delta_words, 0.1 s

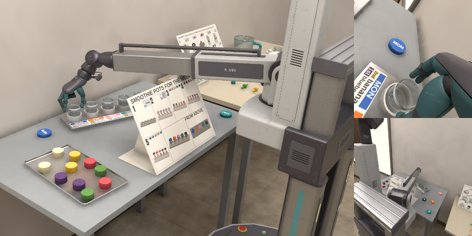R -404 841 1795, 0 100 0, -87 0 -50, 65, tips 15 8 122, 24 88 123, 6 87 123, -8 32 78, -18 32 71. Base. Camera 914, 3 44 90, 100 -6 0

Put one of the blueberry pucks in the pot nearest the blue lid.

R right 1 up 28 near 4 tipaway 0 close 3t500501500i500501500m500499500r500499499l500500500 B500500500
